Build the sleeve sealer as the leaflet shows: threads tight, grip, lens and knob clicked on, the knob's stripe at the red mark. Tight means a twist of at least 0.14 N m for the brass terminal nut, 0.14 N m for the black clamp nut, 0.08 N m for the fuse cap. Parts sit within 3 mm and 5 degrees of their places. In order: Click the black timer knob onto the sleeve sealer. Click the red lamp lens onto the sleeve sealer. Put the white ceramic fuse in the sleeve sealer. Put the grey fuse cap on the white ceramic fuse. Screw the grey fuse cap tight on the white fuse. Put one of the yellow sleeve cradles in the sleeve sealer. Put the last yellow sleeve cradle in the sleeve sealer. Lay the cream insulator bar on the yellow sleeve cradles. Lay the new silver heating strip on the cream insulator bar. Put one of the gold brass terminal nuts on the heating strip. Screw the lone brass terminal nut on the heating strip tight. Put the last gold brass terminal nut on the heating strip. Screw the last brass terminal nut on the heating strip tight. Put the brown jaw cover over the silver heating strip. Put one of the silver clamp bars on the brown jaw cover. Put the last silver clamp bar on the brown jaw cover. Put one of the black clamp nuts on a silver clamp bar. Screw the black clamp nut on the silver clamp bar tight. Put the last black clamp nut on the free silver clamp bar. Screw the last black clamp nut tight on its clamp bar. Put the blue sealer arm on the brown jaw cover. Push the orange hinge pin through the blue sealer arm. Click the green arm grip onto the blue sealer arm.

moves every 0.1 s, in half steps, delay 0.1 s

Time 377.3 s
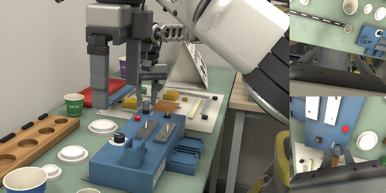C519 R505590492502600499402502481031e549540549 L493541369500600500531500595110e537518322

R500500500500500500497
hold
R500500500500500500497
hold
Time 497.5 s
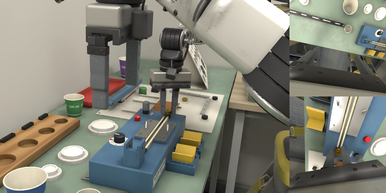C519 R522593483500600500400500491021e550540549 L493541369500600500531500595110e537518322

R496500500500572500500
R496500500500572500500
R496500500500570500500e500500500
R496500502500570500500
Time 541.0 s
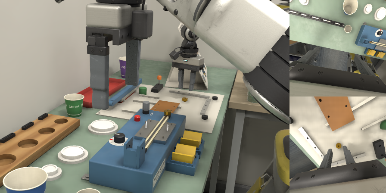C519 R545599563500600500416500554034e615528569 L493541369500600500531500595110e537518322

R501526506
R497514499
R500506500
R500502500
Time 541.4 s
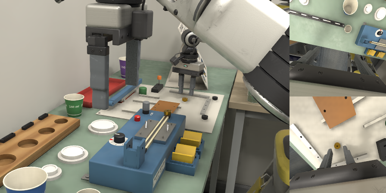C519 R545603565500600500416500554034e615529569 L493541369500600500531500595110e537518322

hold
hold
R500508500
R500516500
R500520500
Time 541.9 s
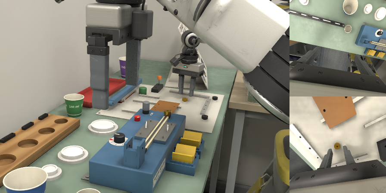C519 R545605565500600500416500554034e615529569 L493541369500600500531500595110e537518322

R500518500
R501514502
R501510502
R500506500
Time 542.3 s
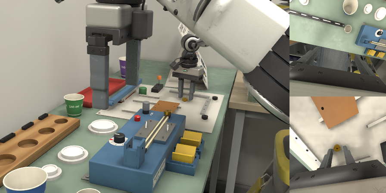C519 R545608565500600500416500554034e614530569 L493541369500600500531500595110e537518322

hold
hold
hold
R500500500500500500466
hold
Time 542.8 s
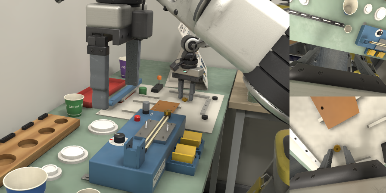C519 R545609565500600500416500554021e613530569 L493541369500600500531500595110e537518322

hold
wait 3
R500482500
R499464498500498500500
R494448476500494500500
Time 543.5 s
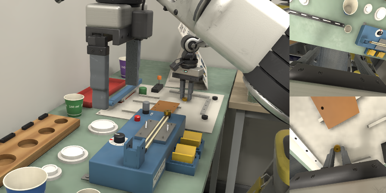C519 R545608565500600500416500554020e614530569 L493541369500600500531500595110e537518322

R487444450500490500500
R482448435500488500500
R478456428499486498500
R475460427499484498500
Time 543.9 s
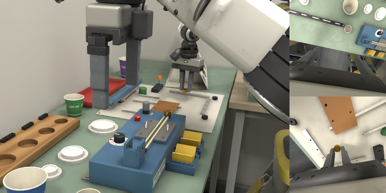C519 R543597556500600501413500549020e613529569 L493541369500600500531500595110e537518322

R472462426498484501500e453504505
R474462425498486501500e447500503
R476462424500486500500
R477468422500484500500
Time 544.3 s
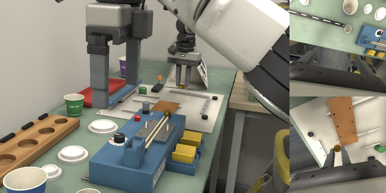C519 R538588541500600500408500539020e604530570 L493541369500600500531500595110e537518322

R476474420500482500500
R477482417499482498500
R476490416499482498500
R473494415500480500500
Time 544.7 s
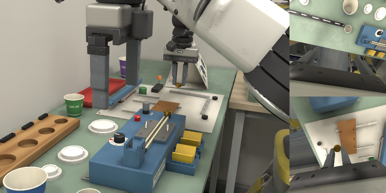C519 R533582524500600500404500527020e588533569 L493541369500600500531500595110e537518322

R471498416498480501500e413506472
R471498416498480501500
R472498417500480500500
R474498416500480500500
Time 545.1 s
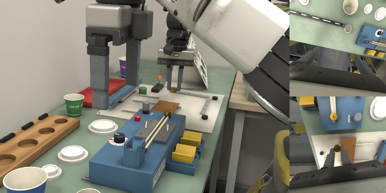C519 R527582506500600500401500512020e569535563 L493541369500600500531500595110e537518322

R474498416498480501500
R473500415498482501500
R472502413500482500500
R472500413500480500500
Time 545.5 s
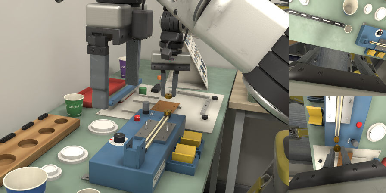C519 R521581488500600500400500498020e552536552 L493541369500600500531500595110e537518322

R471498416498480501500
R472498417498480501500
R475498418498480501500
R477500417500480500500
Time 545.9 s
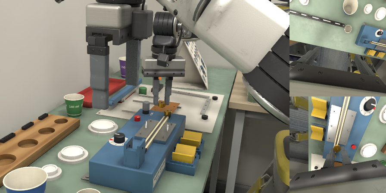C519 R515581470501600500401501483020e539536537 L493541369500600500531500595110e537518322

R476502416501480502500
R474502416499480503500
R474500416498480501500
R474500416498482501500
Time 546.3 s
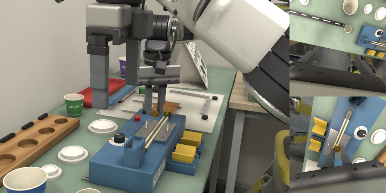C519 R510581452500600501405500469020e530535520 L493541369500600500531500595110e537518322

R475500418500482500500
R477508431500484500500
R483518446498488501500
R490526464
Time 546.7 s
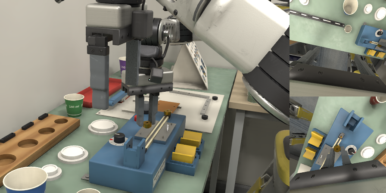C519 R504582435501600501410501457020e526534503 L493541369500600500531500595110e537518322

R497528481
R498520492
hold
R500502500
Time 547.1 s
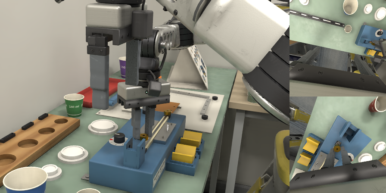C519 R503587430500600500411500455020e526536498 L493541369500600500531500595110e537518322

hold
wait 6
R498502501
R496506502
R498508501
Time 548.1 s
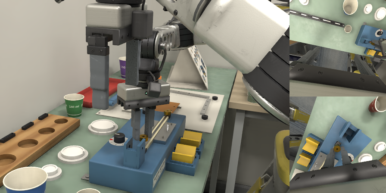C519 R503588430500600500411500455020e526536498 L493541369500600500531500595110e537518322

R500510500
R499510498
hold
R500504500
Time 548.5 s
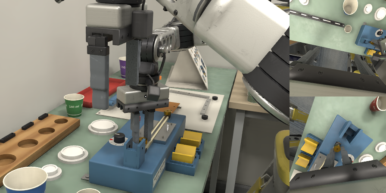C519 R502590430500600500411500455020e526537498 L493541369500600500531500595110e537518322

hold
R500502500
R498502501
R498504501
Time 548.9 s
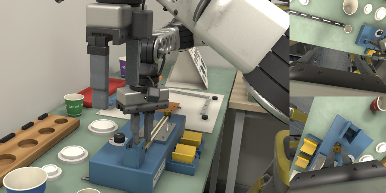C519 R502590430500600500411500455020e527537498 L493541369500600500531500595110e537518322

R499504498
R499504498
hold
R500500500
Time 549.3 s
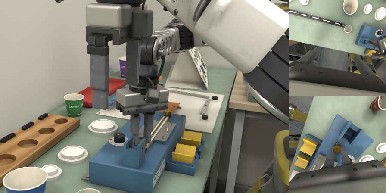C519 R502591430500600500411500455020e527538498 L493541369500600500531500595110e537518322

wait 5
R497500499
hold
R499502498
hold
R499504498
hold
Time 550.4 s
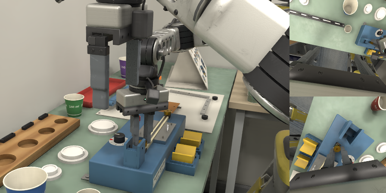C519 R502591430501600500411500455020e527538498 L493541369500600500531500595110e537518322

R499504498
hold
hold
R498502496
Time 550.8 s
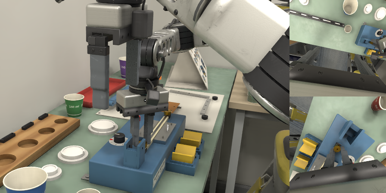C519 R502592430501600500411501454020e527538498 L493541369500600500531500595110e537518322

hold
R500500500500500500500
hold
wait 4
R500500500500516500500
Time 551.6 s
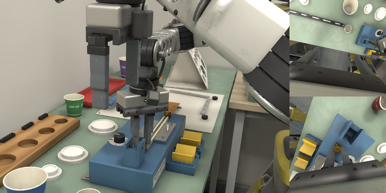C519 R502592430500600500411501455020e527538498 L493541369500600500531500595110e537518322

R502502499500532500500
R502502499500538500500
R502502499500538500500
R500502500500540500500
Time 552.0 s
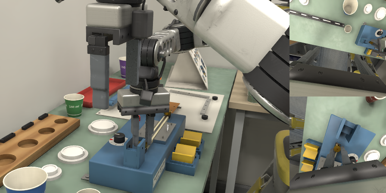C519 R503592430500600500403500475020e527538498 L493541369500600500531500595110e537518322

R500502500500540500500
R500502500500540500500
R500502500500538500500
R500502500500528500500
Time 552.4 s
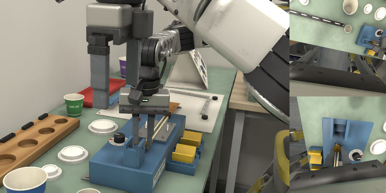C519 R503592430501600500400501503020e527539498 L493541369500600500531500595110e537518322

R499502498500518500500
R499502498500514500500
R499502498500514500500
R497502499500514500500
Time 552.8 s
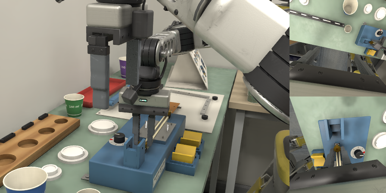C519 R504592430500600500401500517020e527540498 L493541369500600500531500595110e537518322

R497502499500514500500
R499502498500524500500
R499500498500532500500
R499500498500528500500
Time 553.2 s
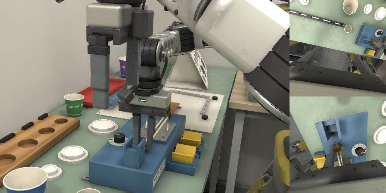C519 R504592430500600500406500534020e527540498 L493541369500600500531500595110e537518322

R497502499500520500500
R497502499500514500500
R497502499500512500500
R497502499498514501500
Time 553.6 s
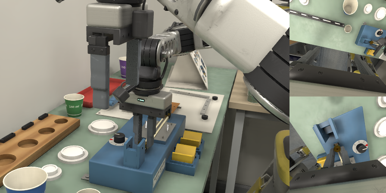C519 R504592430501600500411500545020e527540498 L493541369500600500531500595110e537518322

R497502499498516501500
R497502499500524500500
R499500498500534500500
R499500498500538500500
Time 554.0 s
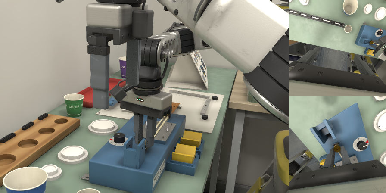C519 R504592430500600500420500560020e527541498 L493541369500600500531500595110e537518322

R499500498500538500500e502512499
R499500498498540501500
R499500498498540501500
R499502498500540500500
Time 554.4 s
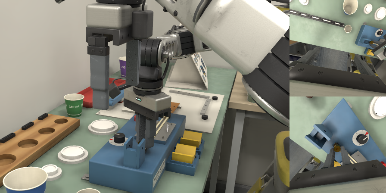C519 R505592430500600500440501580020e527543498 L493541369500600500531500595110e537519322

R499502498500536500500
R499502498500524500500
hold
hold
